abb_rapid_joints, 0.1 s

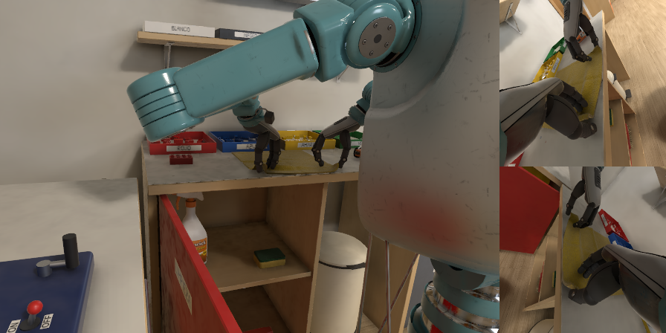R joints 86 26 -93 117 46 -58 43, 439 23 783, 0 0 -100, 56 83 0, 37, tips 15 21 125, 21 73 125, 4 73 125. L joints 37 64 -35 125 71 -59 -11, 439 227 782, 0 1 -100, -56 83 0, 37, tips 15 -21 124, 21 -73 125, 4 -73 125. Torso joints 191. Camera -318 554 1013, 90 -34 -27, -34 -94 5
T_ROB_R: MoveAbsJ [86.1,26.4,-93.5,117.0,46.4,-58.5,43.1], vmax, fine, tool0;
T_ROB_R: g_MoveTo 36.7;
T_ROB_R: Set_thumb [15.3,21.0,124.6];
T_ROB_R: Set_index [21.1,72.5,125.2];
T_ROB_R: Set_middle [4.0,72.7,125.2];
T_ROB_L: MoveAbsJ [36.6,64.2,-35.3,125.1,71.5,-59.4,-11.2], vmax, fine, tool0;
T_ROB_L: g_MoveTo 36.7;
T_ROB_L: Set_thumb [15.0,-20.8,124.2];
T_ROB_L: Set_index [21.0,-72.5,125.1];
T_ROB_L: Set_middle [4.3,-72.5,125.2];
Set_torso [191.4];

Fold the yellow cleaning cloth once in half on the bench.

T_ROB_R: MoveAbsJ [87.0,27.3,-92.9,118.0,47.8,-58.9,42.8], vmax, fine, tool0;
T_ROB_R: g_MoveTo 36.9;
T_ROB_R: Set_thumb [15.2,21.1,124.6];
T_ROB_R: Set_index [21.2,72.9,125.3];
T_ROB_R: Set_middle [3.7,73.4,124.8];
T_ROB_L: MoveAbsJ [36.8,65.6,-34.4,125.7,72.8,-59.5,-10.8], vmax, fine, tool0;
T_ROB_L: g_MoveTo 36.6;
T_ROB_L: Set_thumb [14.8,-20.6,124.4];
T_ROB_L: Set_index [21.1,-72.7,124.8];
